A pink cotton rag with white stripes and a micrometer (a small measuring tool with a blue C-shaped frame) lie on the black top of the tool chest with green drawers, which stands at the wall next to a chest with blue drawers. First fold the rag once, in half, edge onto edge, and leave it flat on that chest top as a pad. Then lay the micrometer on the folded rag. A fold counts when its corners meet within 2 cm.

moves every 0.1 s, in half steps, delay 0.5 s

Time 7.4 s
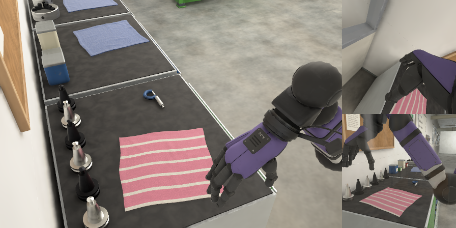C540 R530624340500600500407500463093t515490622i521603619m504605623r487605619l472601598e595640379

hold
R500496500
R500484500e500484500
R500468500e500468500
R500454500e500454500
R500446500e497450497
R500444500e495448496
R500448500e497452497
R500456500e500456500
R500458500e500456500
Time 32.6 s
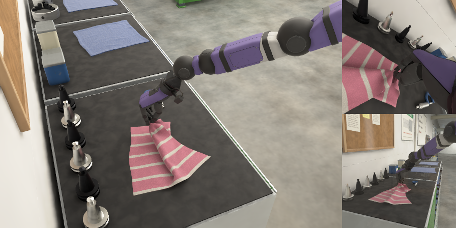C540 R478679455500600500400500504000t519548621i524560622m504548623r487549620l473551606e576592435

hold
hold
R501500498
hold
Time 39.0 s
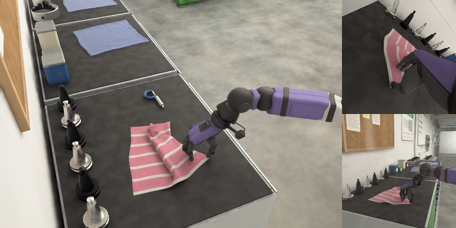C540 R518691425500600500401500489041t515519622i521576623m504576623r487576620l472578607e625638416

R503508500t500503500i500497500m500496500r500494500
Rt500503500i500497500m500496500r500494500l500495500
Rt500503500i500497500m500496500r500494500l500495500
Rt500503500i500497500m500496500r500494500
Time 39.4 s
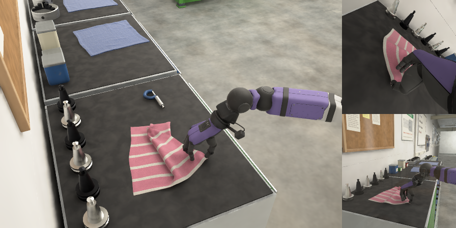C540 R518691425500600500401500489031t515524622i521571623m504570623r487569620l472571608e625638416

R503506500t500503501i500497500m500497501r500494500l500495500
Rt500503501i500497500m500497501r500494500l501495500
Rt500504501i500497500m500496501r500494500l501495499
Rt500505500i500496499m500495500r500494500l500495499
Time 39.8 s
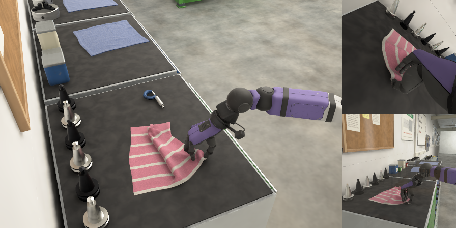C540 R518691425500600500401500489023t515527621i521567623m504564622r487562620l472564608e625638416

Rt500505500i500496499m500495500r500494500
Rt500505500m500495500l500499500
Rt500505500i500500501m500495500
Rt500504500m500495500
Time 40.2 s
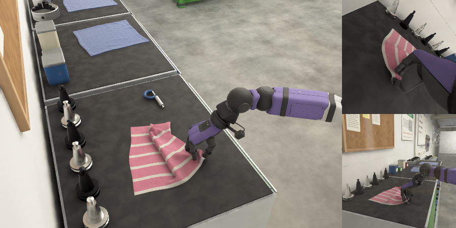C540 R518691425500600500401500489016t515531622i521563623m504560623r487554620l472558608e625638416

Rt500505500m500495500l500497499
Rt500505500i500497499l500496499
Rt500503500i500496499
R504508498t500501499m500499499
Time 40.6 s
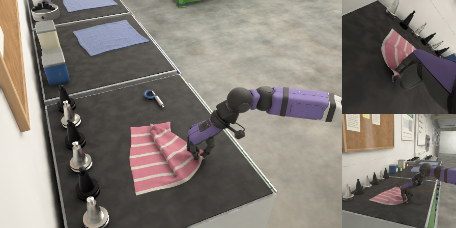C540 R518691425500600500401500489004t515537622i521559622m504553623r487548620l472554607e625638416

Ri500502500
R504506498
Ri500502501
R503506500i500502501
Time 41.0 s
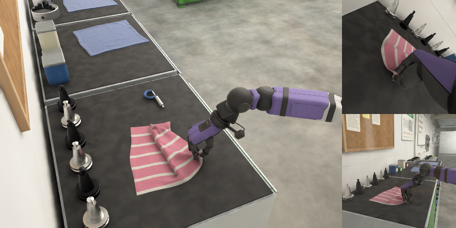C540 R518691425500600500401500489000t515539623i521558622m504550624r487547620l472551606e625638416

R503508500t501508498i500503501m500497499r500505500l500504501
Rt503525488i499492497m501492496r500504500l500503501
Rt506539476i499481493m502487493
Rt507539472i499479492m502485492
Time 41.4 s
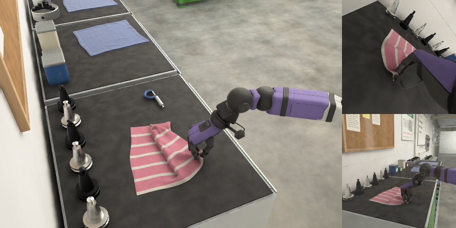C540 R518691425500600500401500489001t515539622i521559622m504550623r487547620l472550606e625638416

hold
Rr500499500l500499500
Rt505537472i498478491m502486492r500498500l500498500
Rm502487493
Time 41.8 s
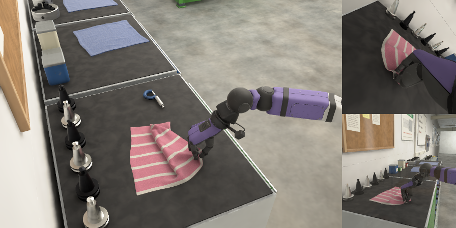C540 R518691425500600500401499489000t517544620i521559622m504550623r487551620l472553607e625638416

hold
Ri502476491
hold
hold
